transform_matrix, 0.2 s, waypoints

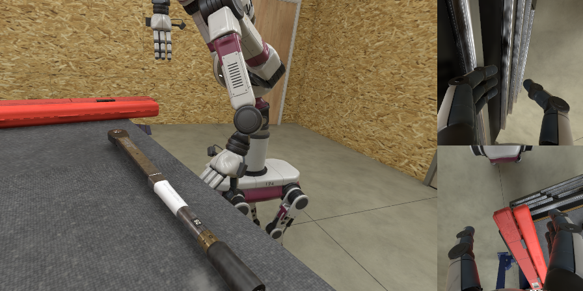R 513 34 427, 0 0 -100, 0 100 0, 126, tips 0 -75 145, 23 74 147, 0 74 147, -23 74 147. L 435 589 81, 37 11 -92, -89 -26 -38, 46, tips 0 33 145, 23 -31 147, 0 -30 147, -23 -30 147. Camera 625 1115 447, -32 -88 -34, -95 31 8
right matrix: -1.000 -0.002 0.001 0.513 -0.002 1.000 0.001 0.034 -0.001 0.001 -1.000 0.427; gripper: 0.126; thumb: 0.000 -0.075 0.145; index: 0.023 0.074 0.147; middle: 0.000 0.074 0.147; ring: -0.023 0.074 0.147
left matrix: 0.282 -0.886 0.368 0.435 -0.959 -0.260 0.110 0.589 -0.002 -0.384 -0.923 0.081; gripper: 0.046; thumb: 0.000 0.033 0.145; index: 0.023 -0.031 0.147; middle: 0.000 -0.030 0.147; ring: -0.023 -0.030 0.147

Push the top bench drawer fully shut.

right matrix: -1.000 -0.002 0.000 0.514 -0.002 1.000 0.001 0.035 0.000 0.001 -1.000 0.427
left matrix: 0.277 -0.890 0.362 0.439 -0.961 -0.257 0.104 0.589 0.001 -0.376 -0.926 0.081; gripper: 0.058; thumb: 0.000 0.036 0.145; index: 0.023 -0.043 0.147; middle: 0.000 -0.042 0.147; ring: -0.023 -0.043 0.147
